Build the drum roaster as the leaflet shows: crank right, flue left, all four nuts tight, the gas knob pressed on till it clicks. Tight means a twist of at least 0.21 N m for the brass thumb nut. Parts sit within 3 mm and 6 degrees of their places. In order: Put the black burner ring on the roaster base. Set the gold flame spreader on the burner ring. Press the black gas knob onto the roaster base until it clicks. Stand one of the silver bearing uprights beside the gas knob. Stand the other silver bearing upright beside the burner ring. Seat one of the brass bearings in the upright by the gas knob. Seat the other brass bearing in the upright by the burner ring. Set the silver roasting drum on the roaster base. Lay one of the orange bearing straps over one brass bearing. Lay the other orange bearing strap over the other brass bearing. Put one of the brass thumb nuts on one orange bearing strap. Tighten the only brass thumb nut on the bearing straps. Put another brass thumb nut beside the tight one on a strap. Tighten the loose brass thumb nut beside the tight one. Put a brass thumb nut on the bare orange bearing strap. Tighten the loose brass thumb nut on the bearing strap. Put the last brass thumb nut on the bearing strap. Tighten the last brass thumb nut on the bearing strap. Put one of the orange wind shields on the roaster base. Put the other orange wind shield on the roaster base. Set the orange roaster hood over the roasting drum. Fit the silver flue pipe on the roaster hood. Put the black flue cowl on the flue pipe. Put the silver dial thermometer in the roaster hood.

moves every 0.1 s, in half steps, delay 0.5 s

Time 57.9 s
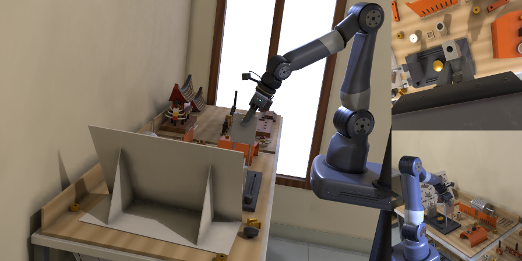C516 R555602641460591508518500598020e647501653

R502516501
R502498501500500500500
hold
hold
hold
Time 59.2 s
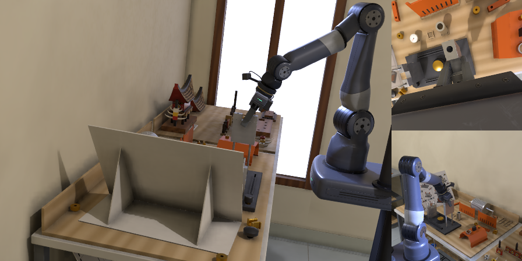C516 R555602641460591507518500598020e647501653

hold
R501502498
R504502498
R504502501
R503500505
R499498504
R497498503
R497498500
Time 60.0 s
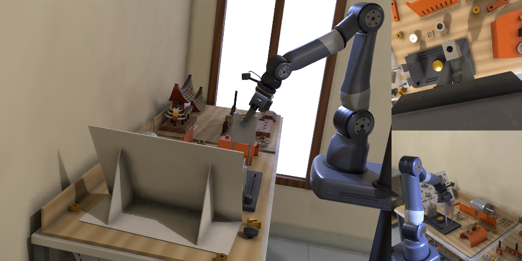C516 R555602641460591508518499598020e647500653

R501498498
R503498500
R503500503
R502504504
R503508503
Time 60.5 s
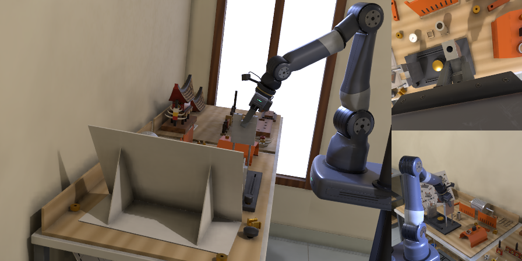C516 R555602641461592507518500598020e646501653

R502508501
R502502501
hold
hold
R502516501
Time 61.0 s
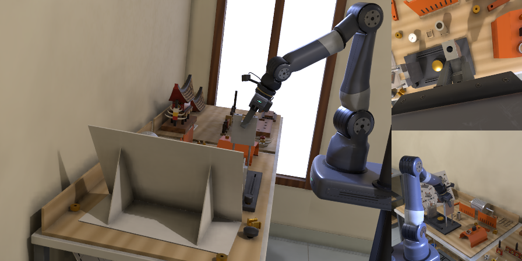C516 R555603641460591507518500598020e646501653

R500536500
R498546499
R498546499
R500548500
R502550501
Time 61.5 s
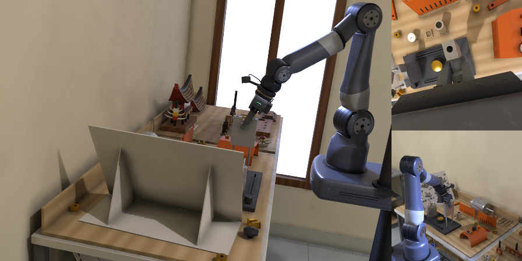C516 R555606641460591507518500598020e644501652

R503550500
R503550500
R503546500
R503538500
R503522500
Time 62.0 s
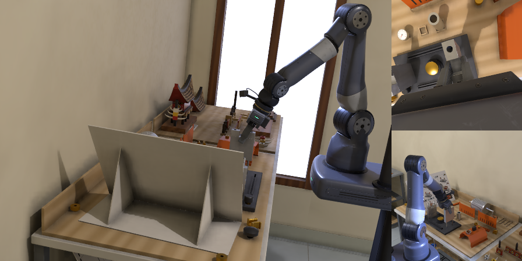C516 R555620641460591508518500598020e633503650

R500506500
hold
hold
R500498500
hold
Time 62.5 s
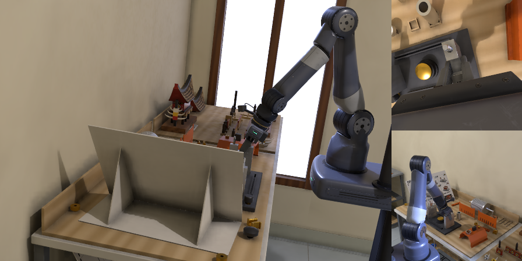C516 R555631641460591507518500598020e624506647

hold
hold
R502498501
hold
hold
hold
R500500500500500500515
R500500500500500500508
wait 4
R502472504
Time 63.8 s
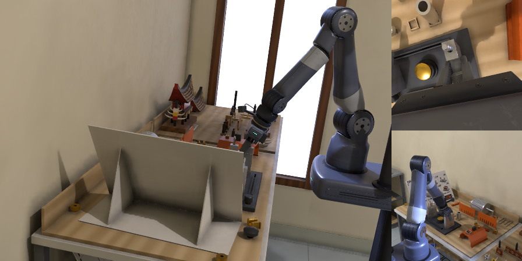C516 R555631641460591507518500598024e624506647

R503444505
R503422503
R503412497500502500518
R505410481494508501500
R511422462489514501500
R517450436484522500500
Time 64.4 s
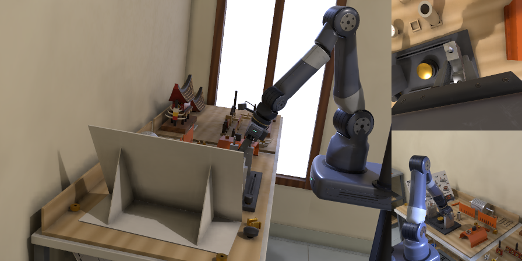C516 R555625641460591507518500598028e629504649

R521480416480526499500
R521504403479528501500
R522518396479528501500
R523526394480526499500
R524528393480524499500
